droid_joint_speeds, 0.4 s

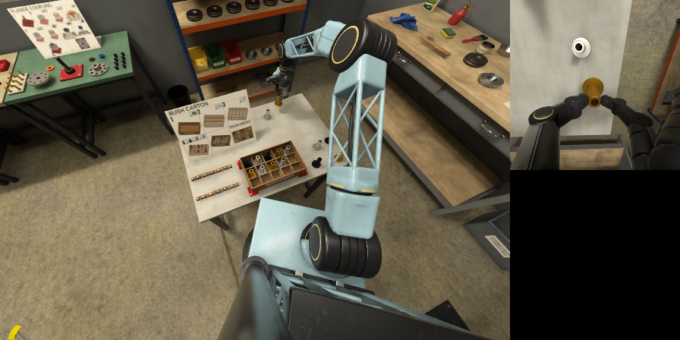R joints -5 59 24 68 -24 54 -3, 883 259 129, 6 3 -100, 82 56 7, 18, tips 0 -22 176, 30 126 155, 0 19 178, -30 126 156. Torso joints 557. Base. Head 13 65. Camera 0 217 886, 42 9 -90, 22 -98 0

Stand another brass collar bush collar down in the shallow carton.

[0.09, -0.31, 0.01, 0.43, 0.04, -0.12, 0.04, 0.98, 0.000, 0.000, 0.000, 0.000, 0.000, 0.000, 0.000, 0.000, 0.000, 0.000, 0.000, 0.000, 0.000, 0.000, 0.000, 0.000, 0.00, 0.00]
